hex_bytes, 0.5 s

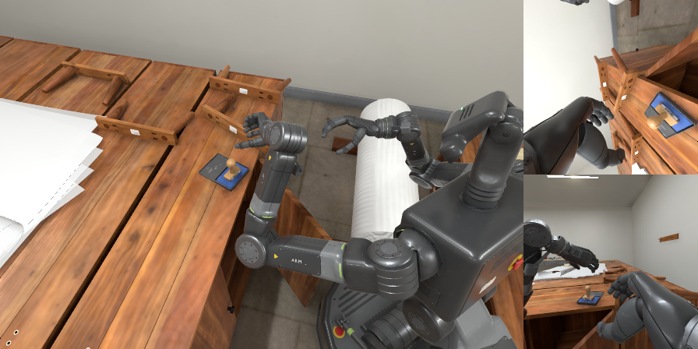R 221 652 636, -74 57 -35, -65 -48 59, 53, tips 15 13 124, 21 81 125, 4 81 125, -12 81 122, -27 83 109. L -50 618 616, -81 54 23, -38 -20 -90, 56, tips 15 -11 124, 21 -82 126, 4 -82 125, -13 -83 121, -27 -85 109. Camera 1182, 0 79 62, 100 0 0

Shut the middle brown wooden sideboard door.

5AD52CCB468D7D045170E80080080080080080080080080080080080080080080073E83375D7D17A78666B0800800800800800800800800800800800800800800800
